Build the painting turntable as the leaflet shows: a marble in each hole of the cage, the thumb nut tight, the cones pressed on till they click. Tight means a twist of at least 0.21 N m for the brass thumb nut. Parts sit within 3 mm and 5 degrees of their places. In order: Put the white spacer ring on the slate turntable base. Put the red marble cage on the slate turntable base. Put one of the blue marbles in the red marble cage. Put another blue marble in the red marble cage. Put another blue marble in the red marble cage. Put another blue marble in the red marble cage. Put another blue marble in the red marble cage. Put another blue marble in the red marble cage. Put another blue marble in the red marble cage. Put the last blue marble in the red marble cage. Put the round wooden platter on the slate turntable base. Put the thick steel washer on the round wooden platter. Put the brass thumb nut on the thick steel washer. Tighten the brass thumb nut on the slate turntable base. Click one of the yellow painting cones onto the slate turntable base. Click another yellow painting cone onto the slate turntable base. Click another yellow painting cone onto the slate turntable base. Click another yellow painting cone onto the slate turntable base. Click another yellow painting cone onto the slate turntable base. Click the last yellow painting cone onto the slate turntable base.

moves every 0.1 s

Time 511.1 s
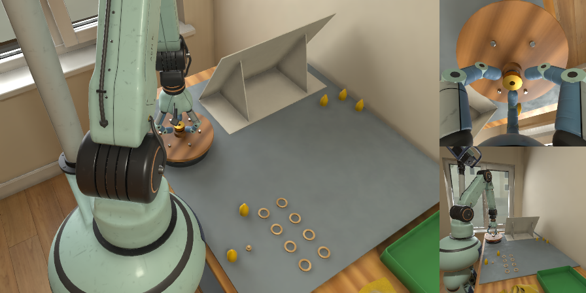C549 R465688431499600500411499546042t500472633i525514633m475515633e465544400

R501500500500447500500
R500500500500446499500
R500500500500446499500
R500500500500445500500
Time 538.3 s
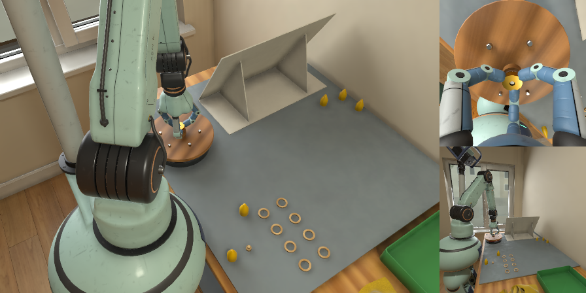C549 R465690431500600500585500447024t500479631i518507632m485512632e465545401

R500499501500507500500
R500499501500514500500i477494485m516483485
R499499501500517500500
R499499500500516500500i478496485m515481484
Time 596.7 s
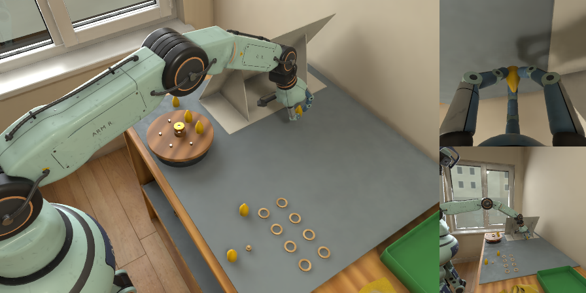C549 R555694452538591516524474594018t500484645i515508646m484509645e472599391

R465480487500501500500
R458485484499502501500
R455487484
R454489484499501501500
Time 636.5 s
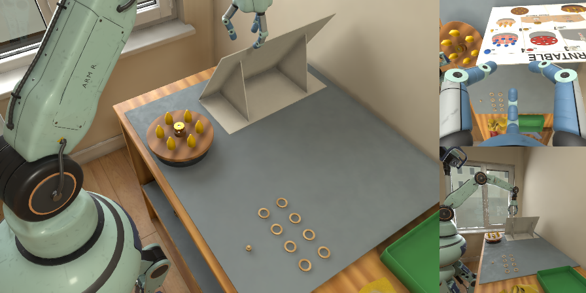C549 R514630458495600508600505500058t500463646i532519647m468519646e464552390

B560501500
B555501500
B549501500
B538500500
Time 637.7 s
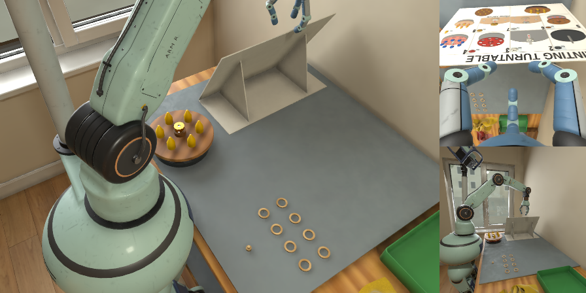C549 R543631476495600508600505500058t500463646i532519647m468519646e490552407

hold
R498509499501498500500
R497517498501496500500
R497513498501497500500
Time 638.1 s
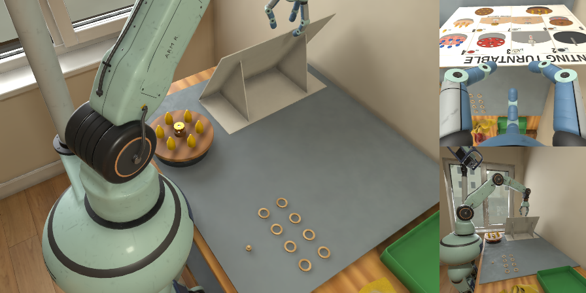C549 R542634475495600508600505503058t500463646i532519647m468519646e490552406

hold
hold
hold
hold
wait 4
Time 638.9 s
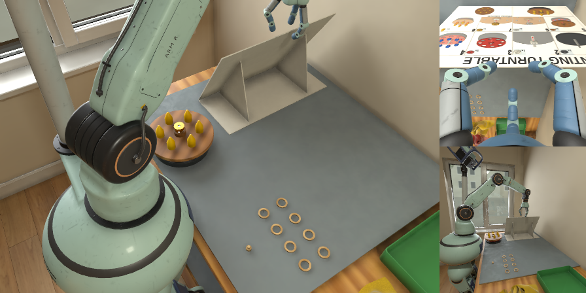C549 R542635475495599509600505504058t500463646i532519647m468519646e490551406

R497507504
R495514508
R495516508
R496515507
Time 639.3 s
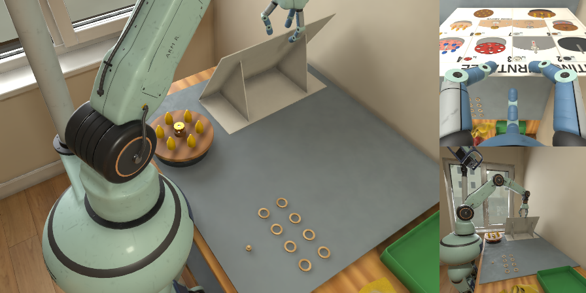C549 R540640478495599509600505504058t500463646i532519647m468519646e490553408

R496514506
R496513505
hold
R499502501
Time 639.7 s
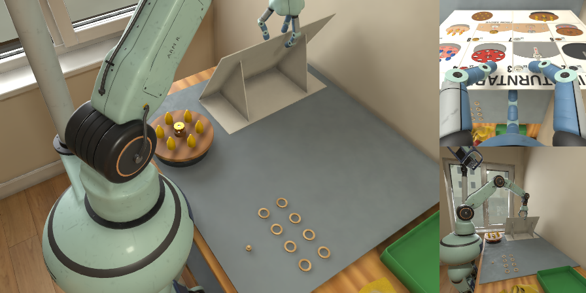C549 R539645480495599509600505504058t500463646i532519647m468519646e491555410

R500500500
Rt500504500i496498500m504497500
hold
Rt500504500i496498500
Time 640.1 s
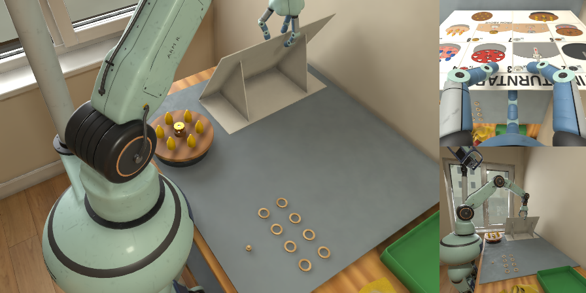C549 R539645480495599509600505504052t500466646i530517647m471517646e491555410

Rt500504500i496497500m504498500
Rt500504500i496497500m504498500
Rt500504500i496498500m504498500
Rt500504500i496498500m504498500
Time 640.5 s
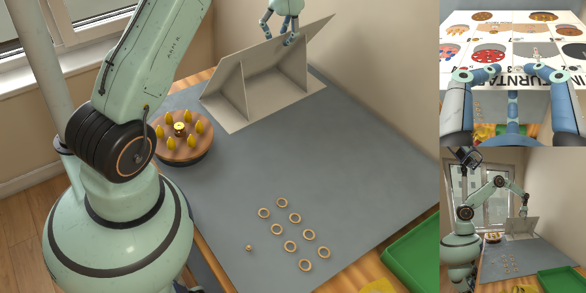C549 R539645480495599509600505504041t500471646i525514647m476514646e491555410

Rt500504500i496498500m504498500
Rt500504500i496498500m504498500
Rt500504500i496498500m504498500
Rt500504500i496498500m504498500
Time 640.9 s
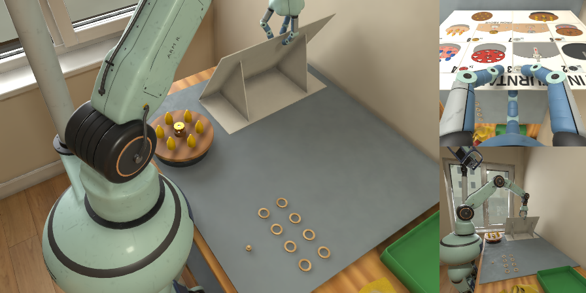C549 R539645480495599509600505504032t500476646i521512647m480512646e491555410

Rt500504500i496497500m504498500
Rt500504500i496497500m504497500
Rt500504500i496497500m504497500
Rt500504500i495498500m504497500
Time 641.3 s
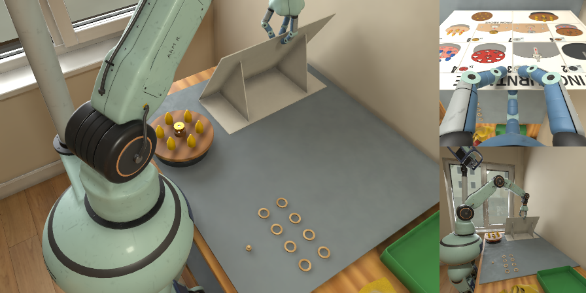C549 R539645480495599509600505504020t500481646i515509647m485509647e491555410

Rt500504500i495498500m504498500
Rt500504500i495498500m504498500
Rt500504500i495497500m504498500
Rt500504500i495497499m504497500
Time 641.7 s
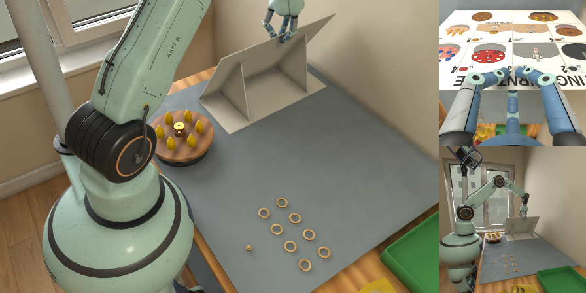C549 R539645480495599509600505504011t500486646i512506648m489507647e491555410

Rt500504500i494497499m502499500
Rt500504500i493497499m500500499
Rt500504500m500500499
Rt500505500i494498499
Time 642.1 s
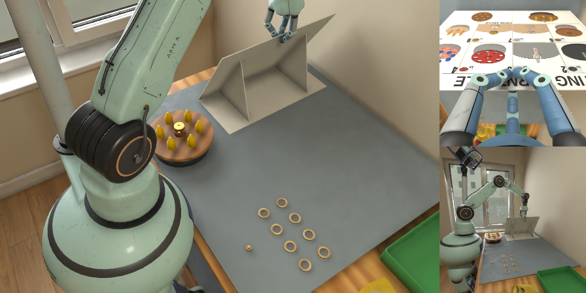C549 R539645480495599509600505504006t500490646i509503648m488507647e491555410

Rt500505500
Rt500502499i496499498m502499499
Rt500509494i484493490m514492492
Rt500518488i474486480m524486483
R498499503t500523484i467483471m531482475
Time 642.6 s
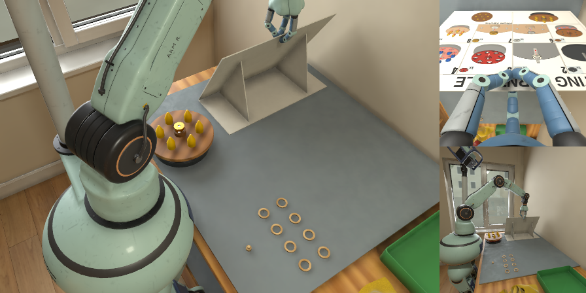C549 R539645480495599509600505504002t500493646i507502647m489507647e491555410

R495494509t500520486i470485475m528484478
R491491514t500515491i476488482m522487484
R490491516
R490491515
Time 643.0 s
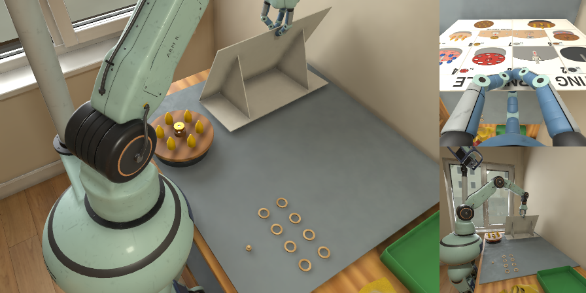C549 R536642485495599509600505504000t500494645i506502647m490506646e489556413

R490492515t500517489i473486479m524486482
R490492516t500519487i471485475m527485479
R489492516t500521485i469483472m529484476
R488492517
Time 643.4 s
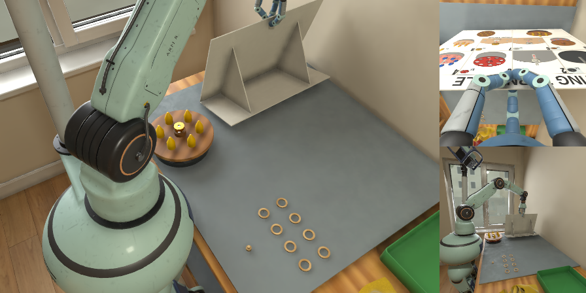C549 R532639492495599509600505503000t500495645i506502647m491505645e487558416

R488491518m528484477
R491487515
R494482509t500521486
R496483504
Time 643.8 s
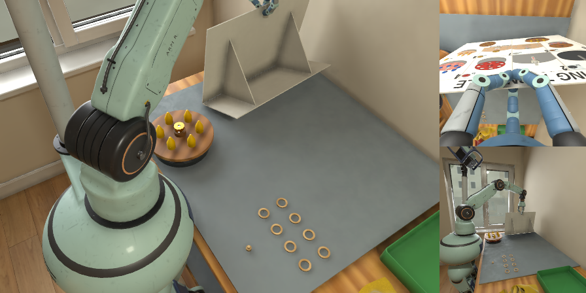C549 R528634498495599509600505504000t500495645i506502647m492505645e486560419

R498491501
hold
hold
R509501487500495501500
